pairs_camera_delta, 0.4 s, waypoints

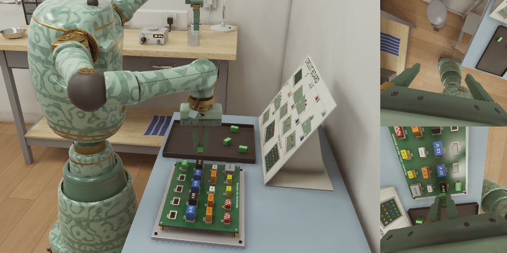R 29 52 1040, 0 88 48, -100 -1 2, 14. L 26 -410 1457, 0 88 48, -4 48 -88, 110. Base. Camera 654, 0 -88 -48

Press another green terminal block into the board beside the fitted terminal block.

R: position x=-49 y=+43 z=-36 rotation rx=-0.2 ry=+5.0 rz=+3.0 grip=-14 | L: position x=+0 y=+0 z=+0 rotation rx=+0.1 ry=+0.0 rz=-0.1 | base forward=+0 left=+1 turn_left=+0.0
